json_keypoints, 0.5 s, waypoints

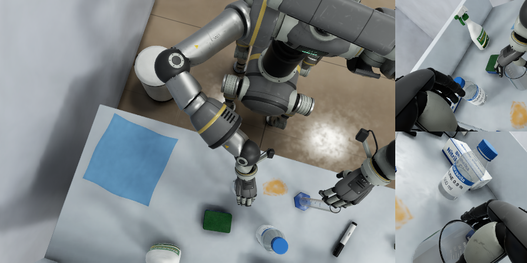R 676 -64 89, 1 0 -100, 91 42 0, 81, tips 13 -11 103, 18 88 105, 3 89 106, -11 90 103, -23 85 87. L 615 110 301, 0 0 -100, -89 46 0, 51, tips 12 -8 104, 18 -72 106, 3 -71 105, -10 -71 102, -23 -73 92. Camera 706 -226 1059, -17 -5 -99, -28 96 0
{"right": {"points": [674.9, -63.7, 209.3, 630.2, -85.5, 89.1, 721.4, -43.1, 89.6], "thumb": [12.9, -11.2, 103.0], "index": [18.1, 88.2, 104.6], "middle": [3.3, 88.9, 105.7], "ring": [-10.6, 89.6, 102.5], "little": [-23.2, 85.5, 87.1]}, "left": {"points": [615.0, 109.7, 421.3, 583.9, 126.1, 301.2, 646.8, 93.3, 301.4], "thumb": [12.1, -7.7, 104.4], "index": [18.1, -71.5, 105.8], "middle": [2.9, -70.8, 105.4], "ring": [-10.4, -71.4, 102.4], "little": [-23.2, -73.4, 91.6]}}

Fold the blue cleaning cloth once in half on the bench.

{"right": {"points": [663.9, -102.1, 263.2, 619.1, -123.7, 142.9, 710.4, -81.4, 143.4], "thumb": [12.9, -10.9, 103.2], "index": [18.2, 89.5, 104.1], "middle": [3.4, 88.7, 105.6], "ring": [-10.6, 89.5, 102.5], "little": [-23.1, 87.2, 86.3]}, "left": {"points": [614.6, 109.7, 421.4, 583.5, 126.2, 301.3, 646.6, 93.3, 301.5], "thumb": [12.1, -7.6, 104.4], "index": [18.1, -72.2, 105.8], "middle": [2.9, -71.0, 105.4], "ring": [-10.4, -71.8, 102.4], "little": [-23.1, -73.1, 92.2]}}
